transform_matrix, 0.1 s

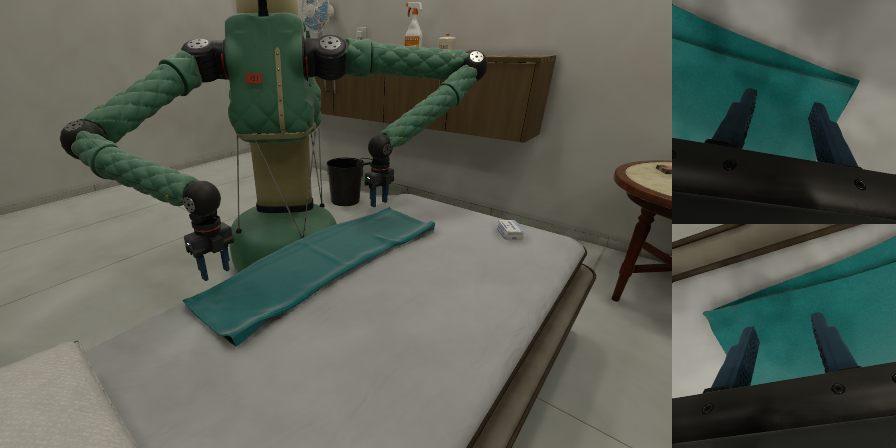R 787 -97 71, 0 0 -100, -68 73 0, 52. L 346 408 70, 0 1 -100, -61 79 1, 52. Camera 1639 199 614, -90 3 -44, 4 100 -2
right matrix: -0.732 -0.682 -0.002 0.787 -0.682 0.732 -0.005 -0.097 0.005 -0.002 -1.000 0.071; gripper: 0.052
left matrix: -0.789 -0.614 0.000 0.346 -0.614 0.789 0.006 0.408 -0.003 0.005 -1.000 0.070; gripper: 0.052

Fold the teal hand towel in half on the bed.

right matrix: -0.720 -0.694 -0.003 0.809 -0.694 0.720 -0.006 -0.120 0.006 -0.002 -1.000 0.068
left matrix: -0.805 -0.593 -0.001 0.330 -0.593 0.805 0.005 0.431 -0.002 0.005 -1.000 0.065
